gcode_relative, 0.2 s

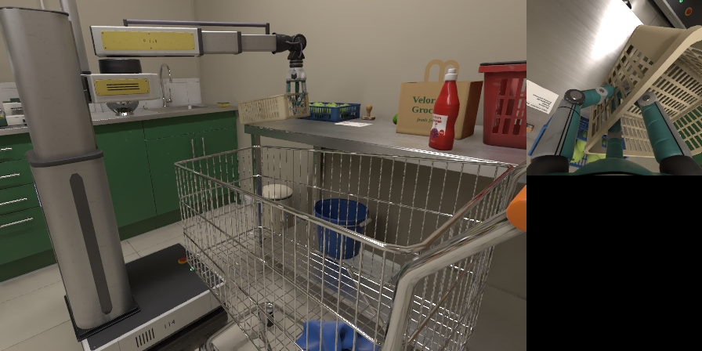R 707 -262 1011, 0 0 -100, -13 99 0, 0, tips 0 -10 145, 4 4 146, -5 4 146. Camera -302 -1211 1112, 61 73 -31, 76 -65 -3

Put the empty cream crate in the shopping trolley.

G91 G1 X0.6 Y0.6 Z4.3 A0.0 B0.0 C0.0 S43.7
